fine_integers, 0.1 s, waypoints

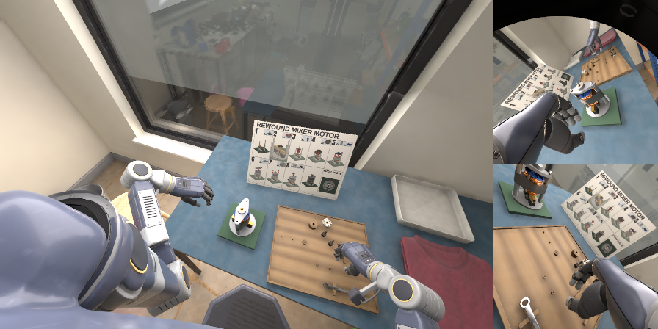R 345 -225 80, 2 -3 -100, 84 54 0, 19, tips 15 29 125, 23 63 125, 6 64 125, -10 40 66, -22 39 59. L 350 285 154, 10 -18 -98, -46 87 -21, 19, tips 15 -30 125, 21 -64 125, 4 -65 126, -12 -65 122, -28 -67 109. Base. Camera 104 26 765, 60 22 -77, 34 -94 0
34511,-22484,7983,14882,27306,-266,1946,1483,2919,12451,2339,6331,12534,609,6399,12508,-998,4004,6575,-2160,3921,5938,34975,28537,15435,-7389,29807,-3072,1937,1499,-2987,12464,2097,-6395,12528,413,-6452,12553,-1245,-6519,12166,-2755,-6743,10947,0,0,0

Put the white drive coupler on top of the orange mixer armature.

38189,-21129,8730,11819,28800,-163,1930,1452,2864,12416,2365,6289,12525,605,6424,12490,-1001,3995,6575,-2126,3915,5866,34981,28598,15413,-7551,29765,-3035,1935,1510,-2953,12471,2095,-6415,12533,414,-6439,12607,-1248,-6566,12168,-2746,-6727,10944,27,18,-3
